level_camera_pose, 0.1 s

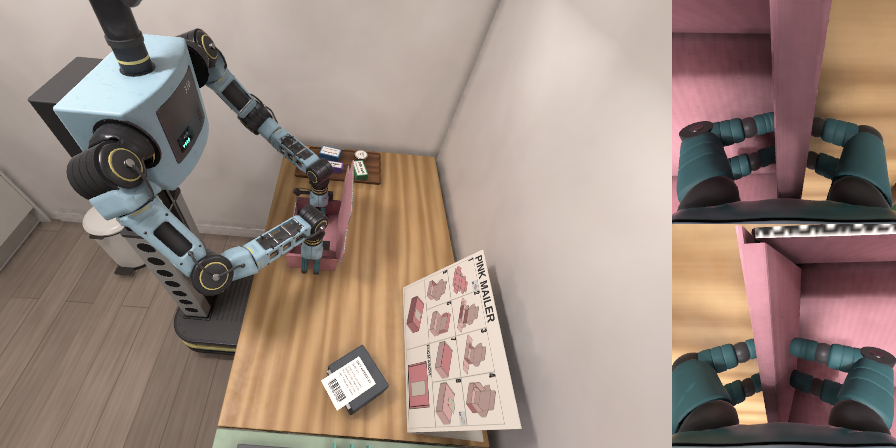R -20 929 547, 0 100 -4, 7 4 100, 12, tips 18 -16 107, 19 12 102, -19 12 103, -19 -16 104. L -5 950 783, 1 100 4, 6 -4 100, 3, tips 19 9 107, 19 -10 105, -19 -10 105, -19 9 107. Base. Camera 950, 5 79 61, 100 -6 0
R495732387500600496507504600012t500500500i500500500m500500500r500500500 L499738446501600504506496600003t500500500i500500500m500500500r500500500 B500500500

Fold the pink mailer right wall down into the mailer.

R495737387500600503507497600000t500508495i500491497m500492497r500512494 L498740446500600503506497600000t500491494i500511493m500511493r500487490
